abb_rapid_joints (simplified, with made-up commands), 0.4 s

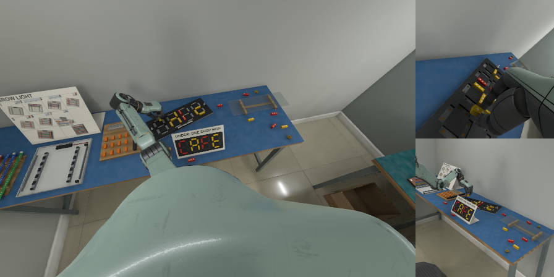R joints -23 44 59 -41 -101 82, 744 140 97, 1 -5 -100, 38 -92 5, 1, tips 20 42 149, 21 70 151, 8 53 81, -13 50 71. Torso joints 635. Base. Camera 95 -18 799, 50 -14 -86, -26 -96 0
MoveAbsJ [-23.3,43.9,58.7,-40.7,-100.8,82.2], v10, fine, tool0;
g_MoveTo 0.7;
Set_thumb [19.6,41.6,148.7];
Set_index [21.3,70.3,150.6];
Set_middle [8.2,52.6,80.6];
Set_ring [-13.2,49.8,71.4];
Set_torso [634.6];
Set_base [0.0,0.0,0.0];

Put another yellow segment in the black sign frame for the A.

MoveAbsJ [-19.1,51.3,40.3,-40.4,-93.6,92.1], v200, fine, tool0;
g_MoveTo 0.0;
Set_thumb [20.3,47.4,147.2];
Set_index [22.1,64.8,148.9];
Set_middle [8.2,52.5,80.4];
Set_ring [-13.2,49.8,71.3];
